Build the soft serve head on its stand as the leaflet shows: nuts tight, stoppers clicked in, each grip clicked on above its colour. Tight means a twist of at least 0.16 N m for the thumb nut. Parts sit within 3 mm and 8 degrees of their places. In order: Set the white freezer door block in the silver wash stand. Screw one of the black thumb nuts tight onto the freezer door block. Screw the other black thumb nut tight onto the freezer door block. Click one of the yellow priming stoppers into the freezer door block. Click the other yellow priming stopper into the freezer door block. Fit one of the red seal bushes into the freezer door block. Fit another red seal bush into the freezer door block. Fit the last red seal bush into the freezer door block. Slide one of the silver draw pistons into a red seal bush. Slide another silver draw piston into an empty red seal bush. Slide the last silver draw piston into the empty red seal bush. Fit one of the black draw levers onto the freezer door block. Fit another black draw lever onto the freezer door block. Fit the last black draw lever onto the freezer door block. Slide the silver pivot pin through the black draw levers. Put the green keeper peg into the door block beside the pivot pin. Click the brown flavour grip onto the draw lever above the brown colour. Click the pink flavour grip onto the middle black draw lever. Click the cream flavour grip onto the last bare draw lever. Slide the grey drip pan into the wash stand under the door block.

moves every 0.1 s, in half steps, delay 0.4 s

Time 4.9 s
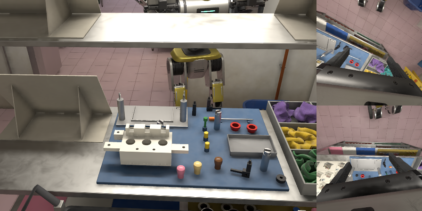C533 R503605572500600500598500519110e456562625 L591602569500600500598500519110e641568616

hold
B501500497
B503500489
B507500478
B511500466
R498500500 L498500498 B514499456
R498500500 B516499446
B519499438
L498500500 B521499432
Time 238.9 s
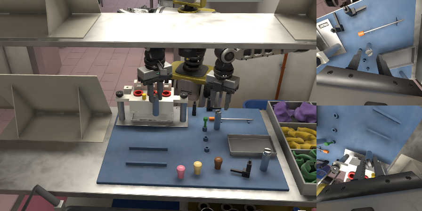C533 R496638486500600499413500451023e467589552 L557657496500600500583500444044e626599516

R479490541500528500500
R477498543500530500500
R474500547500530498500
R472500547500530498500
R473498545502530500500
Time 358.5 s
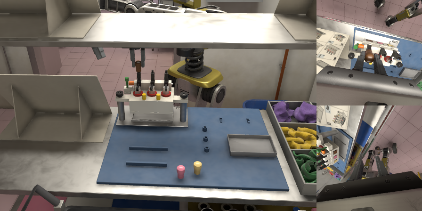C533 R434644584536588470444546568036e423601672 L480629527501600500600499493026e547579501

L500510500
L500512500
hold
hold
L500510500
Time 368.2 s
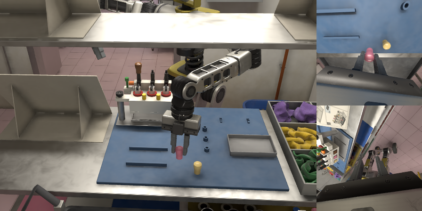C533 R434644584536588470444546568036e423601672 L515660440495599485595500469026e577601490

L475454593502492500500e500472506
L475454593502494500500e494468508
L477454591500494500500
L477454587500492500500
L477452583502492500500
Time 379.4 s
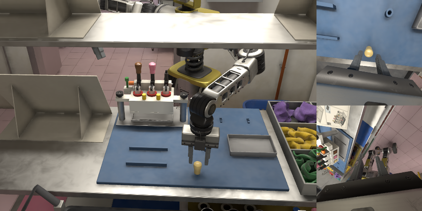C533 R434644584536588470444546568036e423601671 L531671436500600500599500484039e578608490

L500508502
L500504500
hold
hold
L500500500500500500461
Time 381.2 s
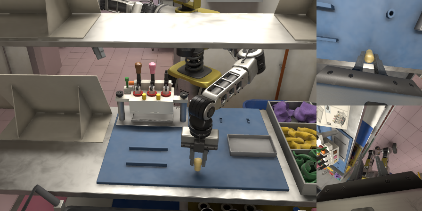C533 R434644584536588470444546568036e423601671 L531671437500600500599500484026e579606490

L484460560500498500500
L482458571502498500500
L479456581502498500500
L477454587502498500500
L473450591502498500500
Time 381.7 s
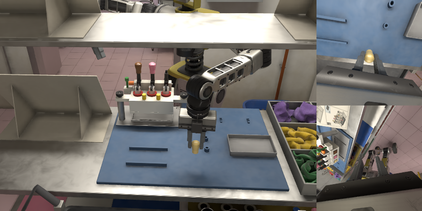C533 R434644584536588470444546568036e423601671 L529660444500600499599500485026e583602491

L473448589502496500500
L473450585e500474504
L475452581502498500500e496472504
L475456579502498500500
L475456579500496500500
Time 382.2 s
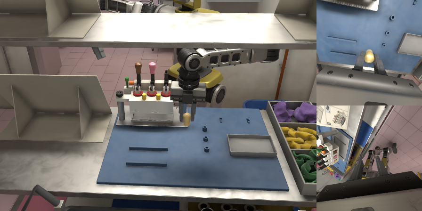C533 R434644584536588470444546568036e423601671 L523647467500600500599500487026e590598493

L475454583
L477454585502498500500
L479454583502496500500
L479454579e474462507
L480462571e474464509
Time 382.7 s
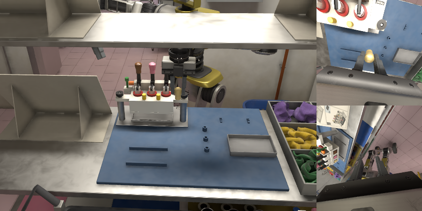C533 R434644584536588470444546568036e423601671 L516633491499600499599501490026e587590494

L482472563502498500500
L484480560
L486486560
L490496556
L492502548
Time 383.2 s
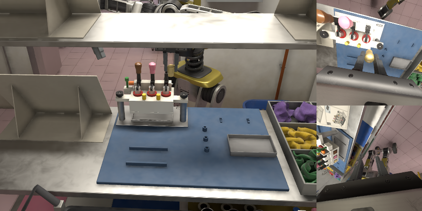C533 R434645584536588470444546568036e423601671 L511623509499600500600501492026e581583495

L495514532
L497524518
L498526508
L498518502
L500510500
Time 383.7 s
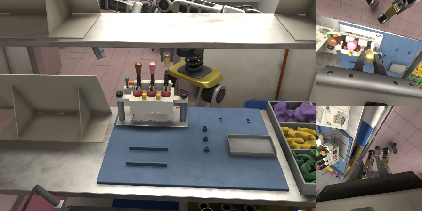C533 R434644584536588470444546568036e423601671 L508622524499600500600501493026e574578497

hold
hold
L500500500
hold
L500502502
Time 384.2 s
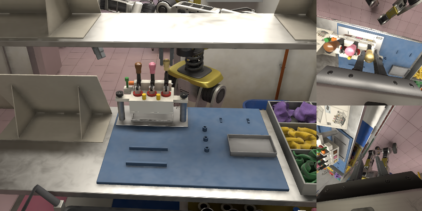C533 R434644584536588470444546568036e423601671 L508626525499600501600501493026e574580496

L498504502
L498506500
L500508500
L502508500
Le504494502
L500502500
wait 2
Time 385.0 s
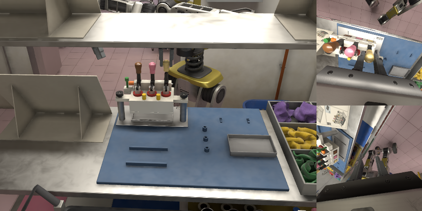C533 R434644584536588470444546568036e423601672 L508628525499600501600501492026e574580496

hold
L500504500
L500506500
L500508498
L500508498
L500508500
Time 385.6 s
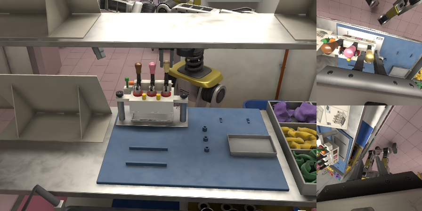C533 R434644584536588470444546568036e423601672 L508628525499600501600501493026e574580496

L500508500
L500510500
L500512500
hold
L500512500500500500500
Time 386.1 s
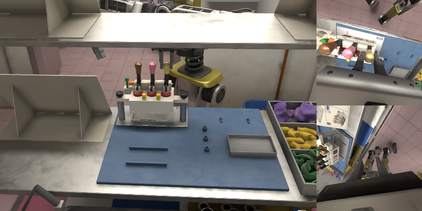C533 R434644584536588470444546568036e423601672 L508630525499600500600501493026e574580496

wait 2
L498510500
L498508500
L500504500
L500502498
L498500500
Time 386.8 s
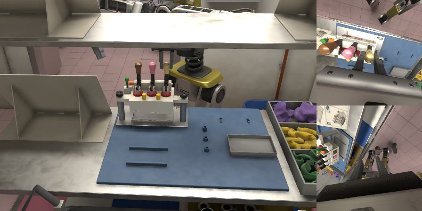C533 R434644584536588470444546568036e423601672 L508630525499600500600501493026e574580496

L498496500
hold
L500494500
L500494500
hold
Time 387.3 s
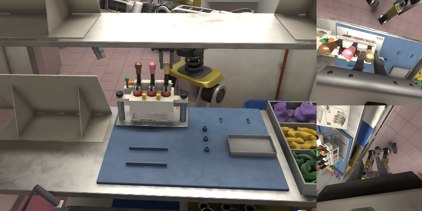C533 R434644584536588470444546568036e423601672 L508630525500600500600500493026e573580496

hold
L498498502
hold
L498502500
L500502500
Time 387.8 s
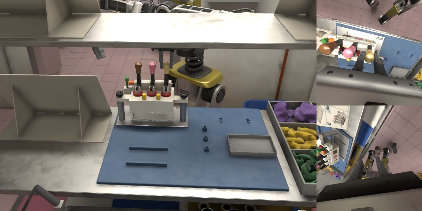C533 R434644584536588470444546568036e423601672 L508630525499600500600501493026e574580496

L500502500
hold
hold
L500502500500500502515
L500502500500500502513
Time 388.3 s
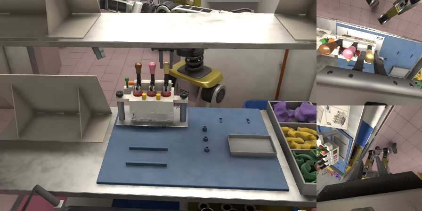C533 R434644584536588470444546568036e423601671 L508630525499600500600501493026e573580496

hold
L500500500
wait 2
L500490500
L500480500
L500468500
L502460498
L512466496500494498500
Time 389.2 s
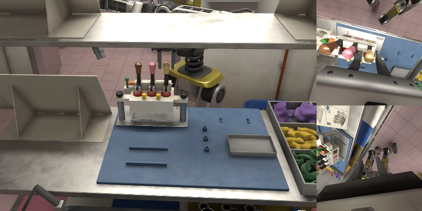C533 R434644584536588470444546568036e423601672 L508630525499600500600501493039e574580496

L524480491500488498500
L541494481500482500500
L555502476500476500500e564514502
L567506470500472498500e574518506
L573508470500468498500e578526508
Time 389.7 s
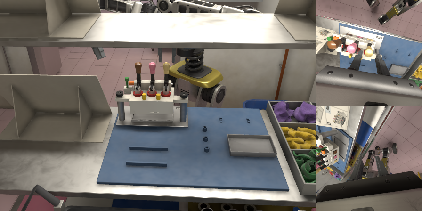C533 R434644584536588470444546568036e423601672 L509622525499600500600501494039e575578497

L571512470500468500500
L565518468500468500500
L559522466500468498500
L555526466500466498500
L557534464500464498500
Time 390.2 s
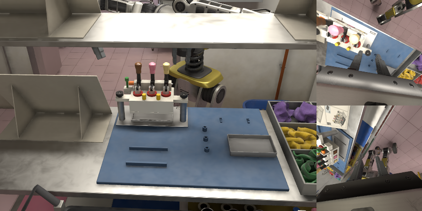C533 R434644584536588470444546568036e423601672 L525623518499600500598501520039e596584498

L559540460500464500500
L561542458500462500500
L559544458500460500500
L559544458500460498500
L561542458500462498500
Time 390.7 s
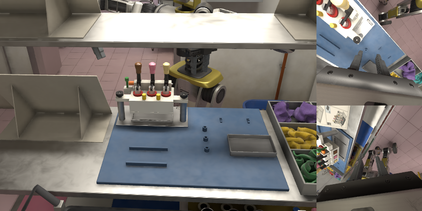C533 R434644584536588470444546568036e423601672 L541630508500600500587500549039e612597503

L561542458498460500500
L561542458498460500500
L559542460500460500500
L557542460500462500500e525534537
L557542462500462498500
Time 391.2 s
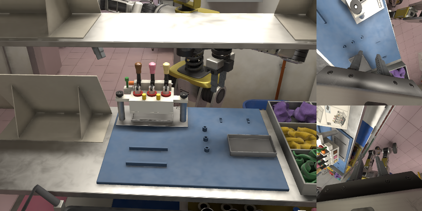C533 R434644584536588470444546568036e423601672 L557641497500600501564500577039e626610513

L553540462498464498500
L549542468498468500500
L543546473500474500500
L533554479500478500500
L523560483500482500500e506512514
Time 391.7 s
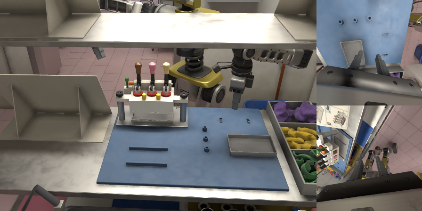C533 R434644584536588470444546568036e423601672 L572652487499600501535500594039e632617521

L516560489500486500500
L510552490498492500500
L506540494498494500500
L504526496
L502512498500498500500
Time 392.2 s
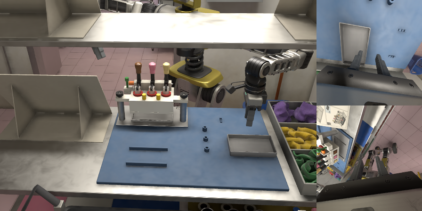C533 R434644584536588470444546568036e423601672 L582667480499600501511499599039e636621528

hold
hold
hold
L500506500500500500477
L500514500
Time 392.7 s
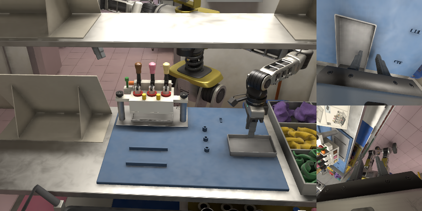C533 R434644584536588470444546568036e423601672 L584675479499600500507500600039e636621528

L500522500
L500526500
L500524500
L500518500
L500510500
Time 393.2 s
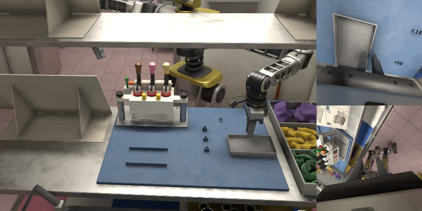C533 R434644584536588470444546568036e423601672 L583677479500600500507500600016e636621528

hold
hold
L498500500500500498484
hold
L500500500
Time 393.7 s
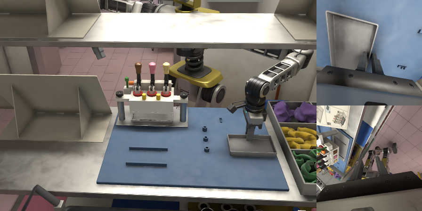C533 R434644584536588470444546568036e423601672 L584681479500600500507500600016e636620528

hold
hold
hold
L500492500e502508504
L502482500
L500474500
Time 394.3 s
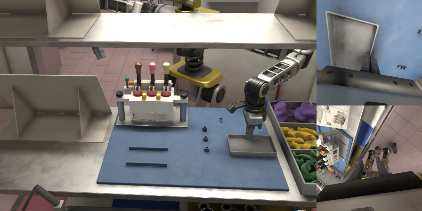C533 R434644584536588470444546568036e423601672 L583681479500600500507500600002e636620528

L498468502
L496460504
L494454506
L488452512
L483452515
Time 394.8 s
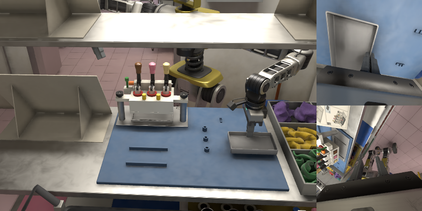C533 R434644584536588470444546568036e423601672 L583676479500600500507500600002e636621528

L483452515e496504492
L486452514
L488462512
L490476510
L496490504
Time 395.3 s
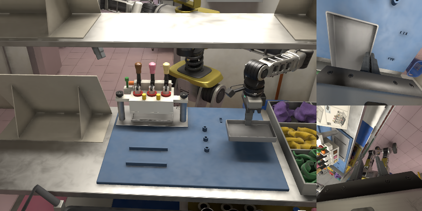C533 R434644584536588470444546568036e423601672 L580664482500600500507500600002e635620527

hold
hold
hold
L496492502
L490484506
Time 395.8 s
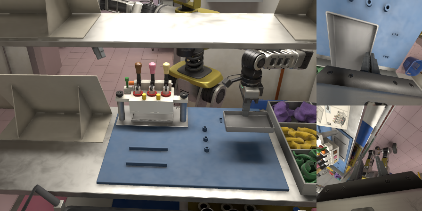C533 R434644584536588470444546568036e423602671 L578658484501600500507500600002e634620525

L482472509
L476462511
L469448519
L465438525
L461432527
L463434525
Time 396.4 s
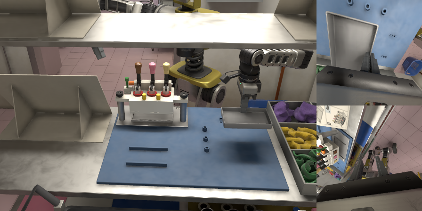C533 R434644584536588470444546568036e423602671 L575653486500600500507500600002e633618523

L473454517
L486476510
L492488506
L494490504
L494490504
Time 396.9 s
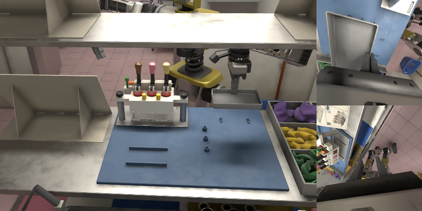C533 R434644584536588470444546568036e423602671 L566638491501600500507500600002e628613516

L492490504
L492488504
L494488504
L494490504
L494490504
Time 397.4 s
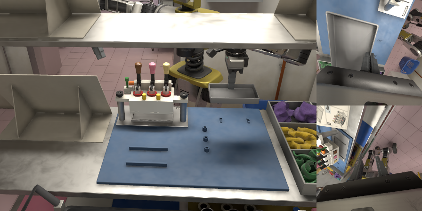C533 R434644584536588470444546568036e423602671 L564635493501600500507500600002e626610513

L492490506
L490490506500502502500
L490488504
L490480506500500500500e492484492
L479464515
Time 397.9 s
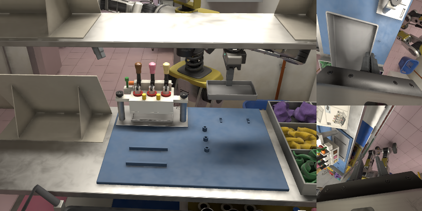C533 R434644584536588470444546568036e423602671 L562632494501600500507500600002e625609512

L463450527e471456479
L451452538e472428489
L447462544
L442472556500498500500
L440484560
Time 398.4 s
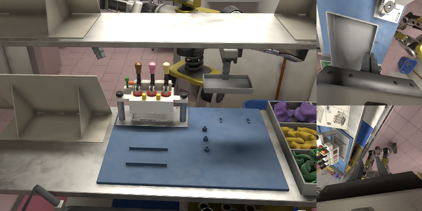C533 R434644584536588470444546568036e423601672 L557624498500600500507500600002e620602508

L438496562
L438498564
L436498568
L434498568e438434500
L432498568e430434506
